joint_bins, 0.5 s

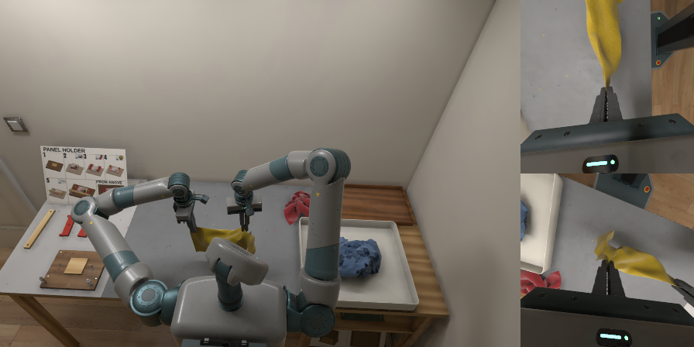R joints 143 5 -130 115 -41 50 60, 456 0 240, 0 0 -100, -19 98 0, 4. L joints 93 49 -72 129 -75 100 -7, 452 209 220, 0 -7 -100, -100 -1 0, 3. Torso joints 650. Base. Camera -355 -85 1349, 71 2 -70, 5 -100 2

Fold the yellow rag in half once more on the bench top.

132 122 121 135 132 116 150 0 149 119 103 130 131 130 138 12 127 128 128 128
